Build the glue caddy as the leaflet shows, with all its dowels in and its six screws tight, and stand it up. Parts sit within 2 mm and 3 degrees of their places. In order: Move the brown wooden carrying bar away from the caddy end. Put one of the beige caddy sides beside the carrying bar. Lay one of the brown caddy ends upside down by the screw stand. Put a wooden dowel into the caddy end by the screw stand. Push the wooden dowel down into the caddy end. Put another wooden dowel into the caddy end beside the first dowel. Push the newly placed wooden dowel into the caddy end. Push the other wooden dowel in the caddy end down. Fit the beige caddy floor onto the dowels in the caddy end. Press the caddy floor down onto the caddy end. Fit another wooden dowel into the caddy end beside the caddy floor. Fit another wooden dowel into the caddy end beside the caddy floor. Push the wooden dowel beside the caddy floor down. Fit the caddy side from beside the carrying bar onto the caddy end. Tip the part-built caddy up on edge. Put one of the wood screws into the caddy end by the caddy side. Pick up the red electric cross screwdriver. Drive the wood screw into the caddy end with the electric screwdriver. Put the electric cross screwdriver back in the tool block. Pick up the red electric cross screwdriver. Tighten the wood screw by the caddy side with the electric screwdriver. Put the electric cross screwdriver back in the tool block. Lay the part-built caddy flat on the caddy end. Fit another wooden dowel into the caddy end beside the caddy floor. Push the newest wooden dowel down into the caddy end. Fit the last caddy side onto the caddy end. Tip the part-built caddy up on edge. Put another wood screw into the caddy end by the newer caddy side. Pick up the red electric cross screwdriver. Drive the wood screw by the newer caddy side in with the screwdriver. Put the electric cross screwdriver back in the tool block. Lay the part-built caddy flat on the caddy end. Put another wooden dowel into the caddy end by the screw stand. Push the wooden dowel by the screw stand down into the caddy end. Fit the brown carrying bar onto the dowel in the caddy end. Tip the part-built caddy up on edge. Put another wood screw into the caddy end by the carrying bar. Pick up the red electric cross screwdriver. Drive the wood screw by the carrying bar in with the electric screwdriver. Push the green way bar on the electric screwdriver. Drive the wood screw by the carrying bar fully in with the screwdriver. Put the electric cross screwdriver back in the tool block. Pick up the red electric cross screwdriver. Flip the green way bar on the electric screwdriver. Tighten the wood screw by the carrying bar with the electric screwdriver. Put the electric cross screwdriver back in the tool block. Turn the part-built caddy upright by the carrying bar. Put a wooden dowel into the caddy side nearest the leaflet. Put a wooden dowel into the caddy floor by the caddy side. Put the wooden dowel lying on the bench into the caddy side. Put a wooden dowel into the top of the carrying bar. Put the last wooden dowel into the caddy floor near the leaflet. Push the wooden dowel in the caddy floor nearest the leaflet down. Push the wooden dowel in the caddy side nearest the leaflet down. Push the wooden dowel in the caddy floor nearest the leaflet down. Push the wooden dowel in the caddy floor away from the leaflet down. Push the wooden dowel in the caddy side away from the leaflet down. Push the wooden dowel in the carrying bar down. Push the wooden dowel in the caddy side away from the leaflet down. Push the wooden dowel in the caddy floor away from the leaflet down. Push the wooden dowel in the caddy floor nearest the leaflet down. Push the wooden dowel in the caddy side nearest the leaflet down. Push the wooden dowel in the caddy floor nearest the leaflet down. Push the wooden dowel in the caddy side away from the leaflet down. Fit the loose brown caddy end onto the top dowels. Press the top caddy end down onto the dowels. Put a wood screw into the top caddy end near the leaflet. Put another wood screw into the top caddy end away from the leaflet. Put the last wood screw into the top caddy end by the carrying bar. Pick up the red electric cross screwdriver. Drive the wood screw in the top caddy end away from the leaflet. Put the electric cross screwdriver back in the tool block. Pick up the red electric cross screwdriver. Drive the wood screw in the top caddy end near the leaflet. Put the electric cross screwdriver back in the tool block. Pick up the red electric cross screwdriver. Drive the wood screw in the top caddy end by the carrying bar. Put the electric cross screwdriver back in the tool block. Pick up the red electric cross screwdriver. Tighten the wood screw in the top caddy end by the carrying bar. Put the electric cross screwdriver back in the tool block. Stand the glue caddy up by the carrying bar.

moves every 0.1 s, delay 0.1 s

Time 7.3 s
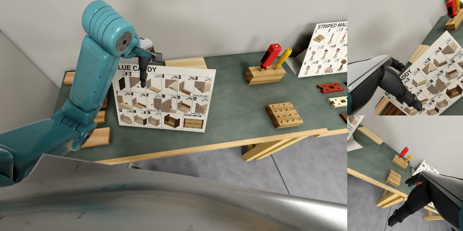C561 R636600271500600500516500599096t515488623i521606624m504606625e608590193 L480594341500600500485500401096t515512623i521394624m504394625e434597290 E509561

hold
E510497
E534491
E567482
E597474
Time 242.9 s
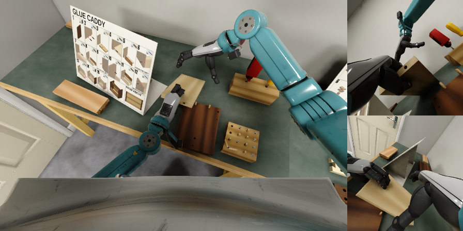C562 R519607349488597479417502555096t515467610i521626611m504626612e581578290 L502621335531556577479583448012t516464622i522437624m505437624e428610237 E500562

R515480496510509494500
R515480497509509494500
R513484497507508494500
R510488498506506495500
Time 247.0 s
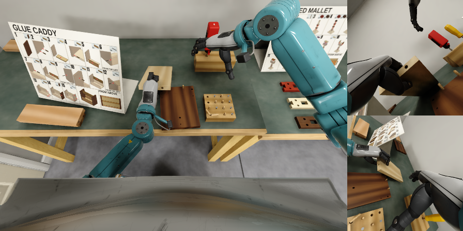C562 R534594346500600500430500572096t515467610i521626611m504626612e597575283 L483620349504556583498583444012t517464622i522437624m505437624e434609239 E500562

hold
L500500500
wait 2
Rt505503502i500501499 L500500500
Rt533524509i501506496m500504500
Rt559555502i503511493m500512499
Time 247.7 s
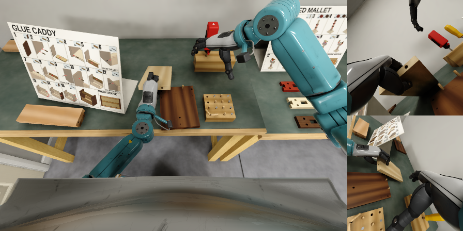C562 R534594346500600500430500572096t526473614i522628609m504628612e597575283 L483620349504556583498583444012t517464622i522437624m505437624e434609239 E500562

Rt559585483i505514490m500522493
Rt527598463m500520492
Rt487585459i502506494m501510494
Rm501502498
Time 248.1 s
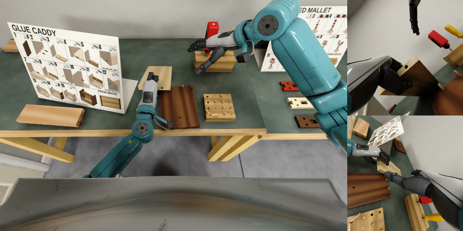C562 R534594346500600500430500572050t582581583i526642599m504651604e597575283 L483620349504556583498583444012t517464622i522437624m505437624e434609239 E500562

Rt486517491i499498502m500499501
Rt492496506i494477519m499482514
Rt490480515i491445530m499427518
Rt478467514i492420522m501400484
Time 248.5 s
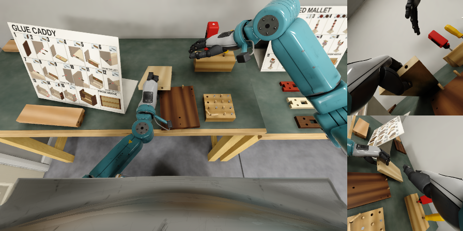C562 R534594346500600500430500572013t560592582i520619618m503623622e597575283 L483620349504556583498583444012t517464622i522437624m505437624e434609239 E500562

Rt468458502i497432508m503420454
Rt469463492i501455496m502466455
Rt480478493i501484497
Rt492491496i500495499m500499494
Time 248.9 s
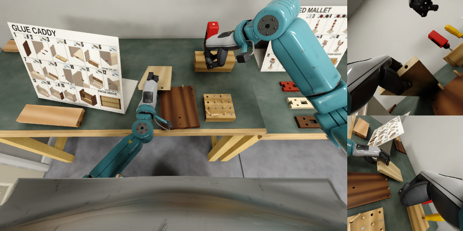C562 R534594346500600500430500572000t529550584i517551625m506544578e597575283 L483620349504556583498583444012t517464622i522437624m505437624e434609239 E500562

Rt498497499
R500501500501499500500t498498499i500497499 L500498500
R501503500502498499500 L500495501498500500500e498500502
R502505501503497498500 L502490501496499500500e498499504
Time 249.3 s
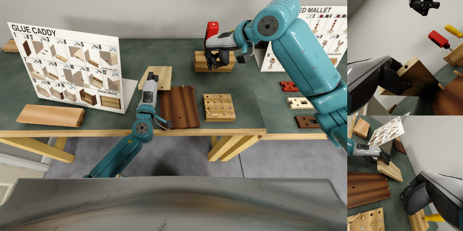C562 R534594346500600502429499571000t523544581i517548624m506543574e598575283 L483619350504557582498583444012t517464622i522437624m505437624e434609240 E500562

R502507501505496497500t499500499 L503484501494499500500e497499508
R503510501506495497500 L505478501492499500500e494497514
R503511500506495497500t499500500i500501500 L506474502490499499500i498529486e491495523
R503511500505495496500 L508470503488499499500e491492533
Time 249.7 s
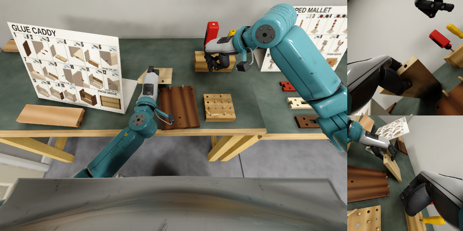C562 R535598347504599510425497566000t522544580i517547624m506543574e599576281 L484611350502565576500576435011t516463622i521437625m505436624e432607246 E500562

R503510501505495496500 L509467503487499500500e494489540
R503510501506495497500i500502501 L510465504485499500500e500486545
R503510500506495497500i500502501 L511465504484498500500e509484545
R503510500506495497500 L512467505484498499500e515481544
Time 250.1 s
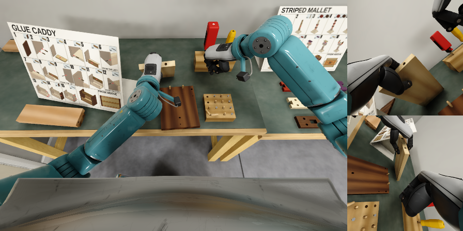C562 R537602347509598518420496559000t521544580i518547624m506543574e601578278 L488598351501581559501559419011t517462622i519436625m505437624e432602264 E500562

R503510500506495497500 L513470505485498499500e517477542
R503511500506495497500 L512473506485498500500e518474540
R504510500506495497500 L512476507484498500500t504465479e521473536
R504510501506495496500 L512480509484498499500e525475530
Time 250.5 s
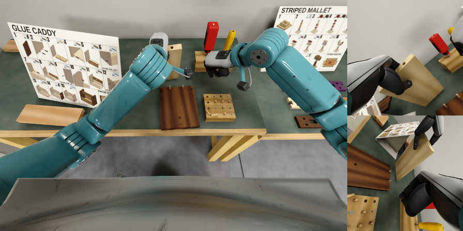C562 R538607348511595528415495553000t521544581i518548625m506543574e603579275 L494587353500592538504538408011t517462622i519436625m505437624e440591281 E500562

R503511501506494496500 L513484509485498499500e525475525
R503511501506494497500 L512487508485498500500e519472524
R504510501506495497500 L511489508485498500500e514470524
R504510501505495497500 L511492508486499500500e511471521
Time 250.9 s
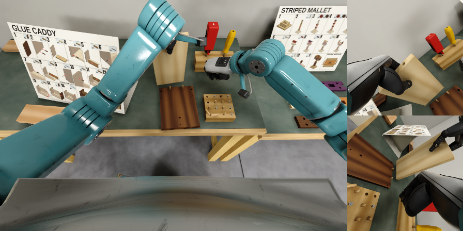C562 R540611349514592537411495545000t521544581i518548625m506543574e605580272 L499582356499599516507516401011t517462622i519436625m505437624e449579292 E500562

R503510501505495497500 L510495508487499499500e509473517
R504510501506495497500 L509496506488498499500e507474514
R505510501506495496500 L508498505489498500500e506476512
R505510501506495496500 L507499505491499500500e505480510
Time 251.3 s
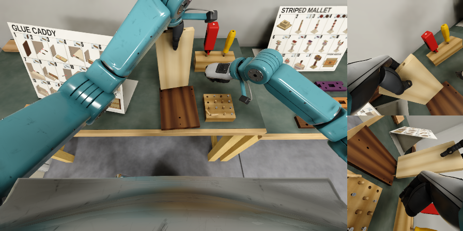C562 R542615350515588546407497538000t521544581i518548625m506543574e606580270 L503581358499600497509497400011t517462622i519436625m505437624e453568298 E500562

R504510501506495497500 L506500505493500499500t503465480i501531485e504484507
R504511501506495497500 L504499504495499499500e502488505
R504511501506495497500 L502499502e500491503
R503510500505495497500 L500499501499500500500e498495502
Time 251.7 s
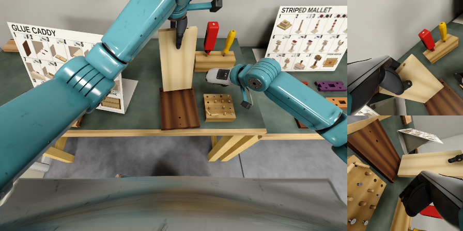C562 R543619351516583553405498531000t521544581i518548625m506543574e608581268 L505581359500599489510489401011t517462622i521437625m505436625e454563300 E500562

R502508500504496497500
R502506500503497498500
R501503500502498499500
R501502500
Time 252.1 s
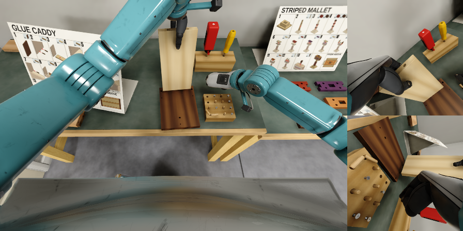C562 R544622351515579559403500526000t521544581i518548625m506543574e609581266 L505581359500599488510488401011t516463622i521437625m505436625e454562301 E500562

R500501500501500500500
hold
hold
hold
L500499500501500500500
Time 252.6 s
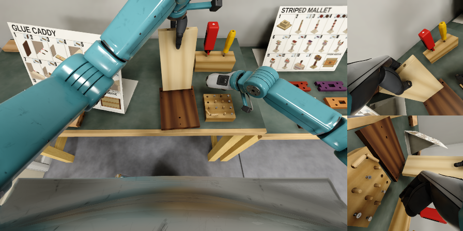C562 R544623351515579560403500526000t521544581i518548625m506543574e609581266 L505581359500599488510488401011t516463622i521437625m505436625e454562301 E500562

L500500499502500500500e495499501
L500500499503500500500e492499502
L501500498504501500500e492500501
L500500498504501500500e492501501
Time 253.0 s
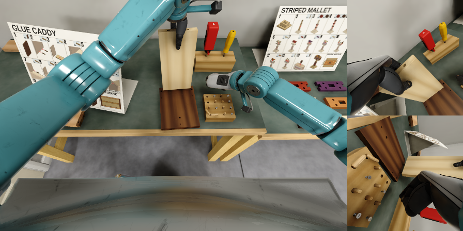C562 R544623351515579559403500526000t521544581i518548625m506543574e609581266 L505582359500600493509493401011t516463622i521437625m505436625e451562301 E500562

L500501498504501500500e491501501
L500501499504501500500e491501501
L500501499504501500500e492500500
L500500498504501500500e493501500
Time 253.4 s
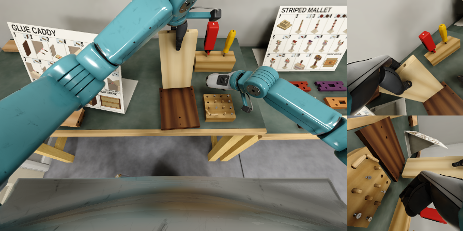C562 R544622351515579560403500526000t521544581i518548625m506543574e609581266 L505583359500600499508499400011t516463622i521437625m505436625e448562301 E500562

L499500499503500500500
L499500499502500500500
hold
Lt504465480m499513494
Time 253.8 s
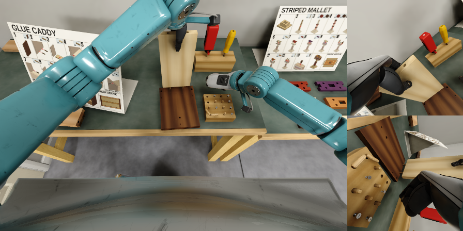C562 R544623351515579559403500526000t521544581i518548625m506543574e609581266 L505583359500600503507503400011t516463622i521437625m505436625e446563301 E500562

hold
hold
L500500500501500500500
L500501500501500499500
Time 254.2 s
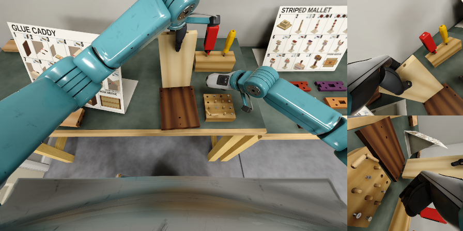C562 R544623351515579560403500526000t521544581i518548625m506543574e609581266 L505583359500600503507503400011t516463622i521437625m504436624e446564301 E500562

L499502500501500499500
L499502500
hold
hold
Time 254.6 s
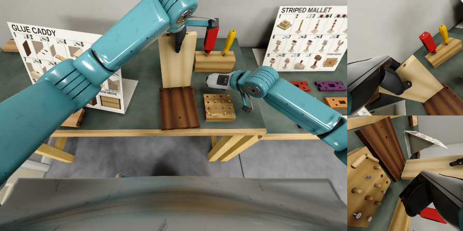C562 R544623351515579560403500526000t521544581i518548625m506543574e609581266 L504584359501600504507504400011t516463622i521437625m504437624e445565301 E500562

hold
L499499501
hold
L499500501
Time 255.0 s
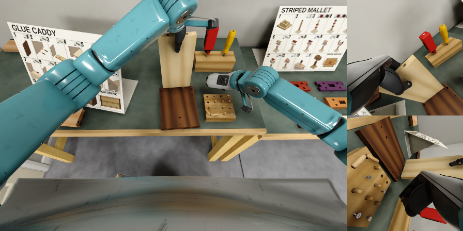C562 R544623351515579560403500526000t521544581i518548625m506543574e609581266 L504585359501600504507504400011t516463622i521437625m504436624e445565301 E500562

L499500500
L499501499
L500502499
L500503499
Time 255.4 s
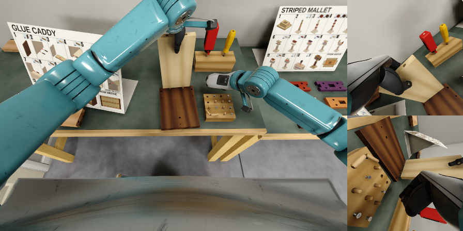C562 R544623351515579560403500526000t521544581i518548625m506543574e609581266 L504585359501600504507504400011t516463622i521437625m504437624e445565301 E500562

L500504499
hold
hold
L500505500
L500507500
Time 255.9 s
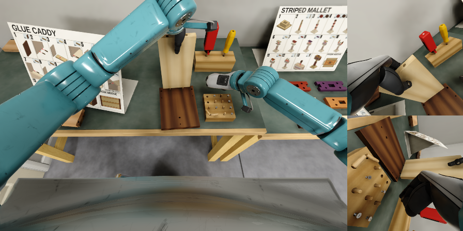C562 R544623351515579560403500526000t521544581i518548625m506543574e609581266 L504586359501600504507504400011t516463622i521437625m504436624e445566301 E500562

L499509500
L499510500
L499511500
L499513500
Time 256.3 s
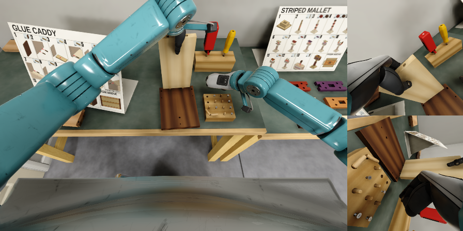C562 R544623351515579560403499526000t521544581i518548625m506543574e609581266 L504586359501600505507505400011t516463622i521437625m504437624e445566301 E500562

L498514500
L498514500t506464478i499528486
hold
hold
L497515500
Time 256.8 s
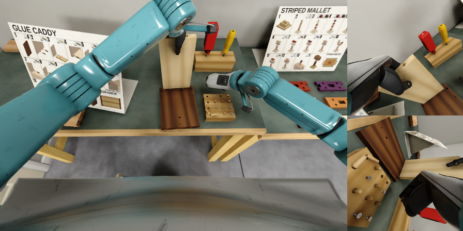C562 R544623351515579560403499526000t521544581i518548625m506543574e609581266 L504587359502600505507505400011t516463622i520437625m504437624e445567301 E500562

L497517500
L497518500
L497518501
L497519501
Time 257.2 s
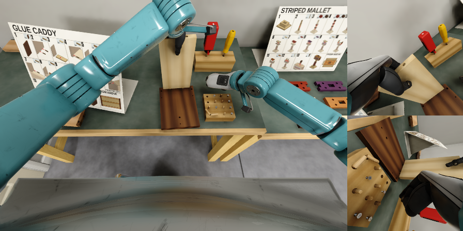C562 R544622351515579560403499526000t521544581i518548625m506543574e609581266 L504587360502600506507506400011t516463622i520437624m504437624e444567300 E500562

L497520500
hold
hold
hold
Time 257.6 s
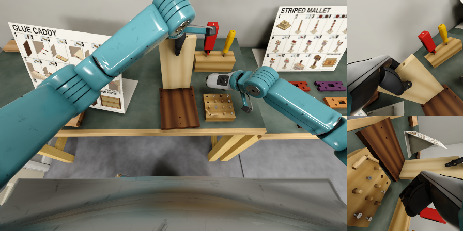C562 R544623351515579560403499526000t521544581i518548625m506543574e609581267 L504588360502600506507506400011t516463622i520438624m503437624e444567300 E500562

L499514501
L500509501
L501504502
L502502502t504471486i500521491m501509496
L502501502t501489496i500507498m500503499
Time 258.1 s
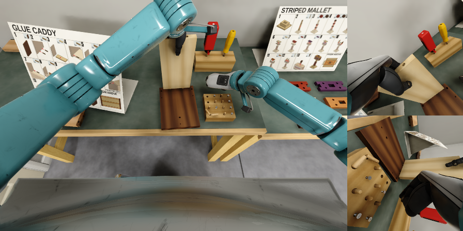C562 R544623351515579560403500526000t521544581i518548625m506543574e609581266 L505587360501600505507504400011t516463622i520438624m503437624e446566301 E500562

Lt500500499i500499500m500500499
Lt500500499m500499500
Lt501500500i500498500m500499500
Lt501501500i500498500m500498500
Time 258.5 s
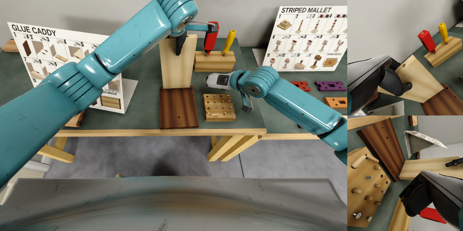C562 R544622351515579560403500526000t521544581i518548625m506543574e609581266 L505587360501600504507504400015t515466622i520436624m503436624e446566300 E500562

Lt501505500i500494500m500494500
Lt501514501i500490501m500490501
Lt500514502i501492501m500492501
Lt500509502i501496501m501497501
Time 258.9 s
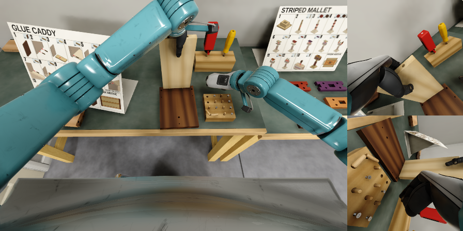C562 R544622351515579560403500526000t521544581i518548625m506543574e609581266 L505588360501600504507504400032t516475623i520428625m503428624e446566300 E500562

Lt499504501i501498500m501498501
Lt500504501i500496500m500497501
Lt500503500m500497500
Li500498500
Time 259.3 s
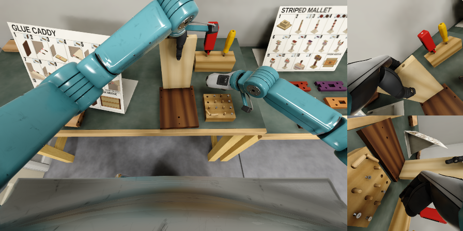C562 R544623351515579560403500526000t521544581i518548625m506543574e609581266 L505588360501600504507504400046t515484624i521423625m504423625e446566300 E500562

hold
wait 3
R500497500 L499497499
R499490500e500490501 L499491499e505498494
R500482501e499480500 L499483499e510493489
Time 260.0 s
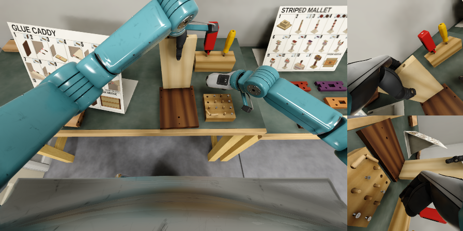C562 R544621351515579559403500526000t521544581i518548625m506543574e609580266 L505586360501600504507504400046t515484624i521423625m504423625e447566299 E500562

R500476500e499474499 L500476499e513487488
R500473499e500474500 L500473499e513484490
R500475500e500476500 L500475500e511483492
R500479500e499477499 L500479501e509484492
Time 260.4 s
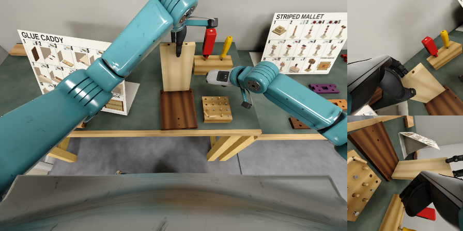C562 R545621358514579560403499524000t521544581i518548625m506543574e611582274 L506586365501600504509504400046t515484624i521423625m504423625e453572301 E500562

R499480500e499478499 L500480500e509484492
R500481500e499478499 L501481500e509484492
R500484500e498479499 L500484500e509485491
R500489500e498482498 L500489501e509489490
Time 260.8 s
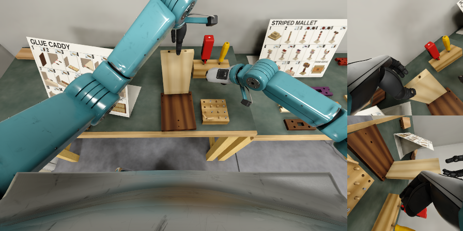C562 R544620359515579560403500525000t521544581i518548625m506543574e609579274 L505585366501600504509504400046t515484624i521423625m504423625e455572299 E500562

Le508497492
L500501500
hold
hold
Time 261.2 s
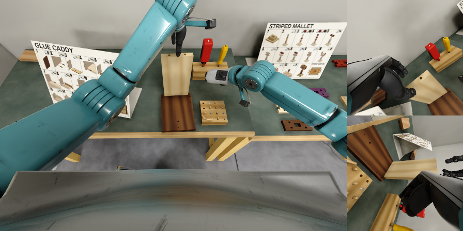C563 R541625355516579559404500527000t521544581i518548625m506543574e604581269 L502590364501600504506503400046t515484624i521423625m504423625e454576294 E500562

hold
Lt501500500i500498500
Lt521489500i501485499m500492502
Lt545468491i502465493m500476503
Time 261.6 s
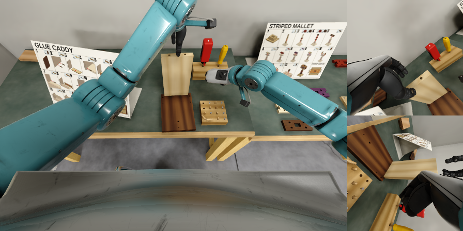C563 R541624355516579559404500527000t521544581i518548625m506543574e604581269 L502590364501600504506504400048t521482625i521418625m504421626e454576294 E500562

Lt551447474i504448481m500445492
Lt530435459i504456478m500442482
Lt495439457i503474483m500459481
Lt483462473i501490491m500482488
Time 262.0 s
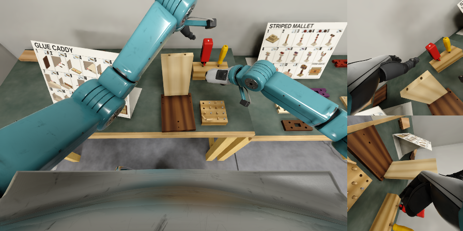C563 R541624355516579559404500527000t521544581i518548625m506543574e604581268 L502590364501600504506504400037t572413585i526364604m504358613e454576294 E500562

Lt491488492i500494495m500490491
Lt497503504i496511510m500507505
Lt496517511i491543525m499550518
Lt485530512i491574525m501593498
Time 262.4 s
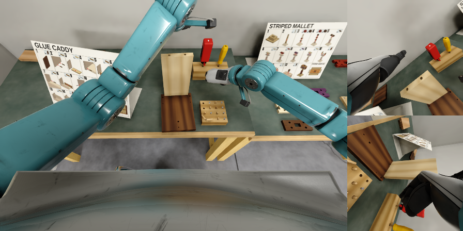C563 R541624355516579559404500527000t521544581i518548625m506543574e604581268 L502590364501600504506504400017t558404582i521375614m504368619e454576294 E500562

Lt474541504i497577510m502586463
Lt470539494i500550499m502550450
Lt478529492i501520497
Lt489514496i500506499m501503489
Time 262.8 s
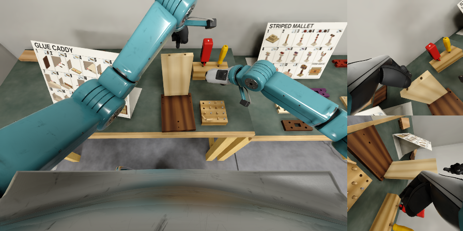C563 R541624355516579559404500527000t521544581i518548625m506543574e604581268 L502590364501600504506504400000t527450583i517448625m506456578e454576294 E500562

Li500503499m501501497
R500498501499500500500 Lt498502499i500502500
R498493502497501501500 L498500500501503499500i500502499m500500499
R496487503495503502500 L497500500502506499500t498501499e486503501
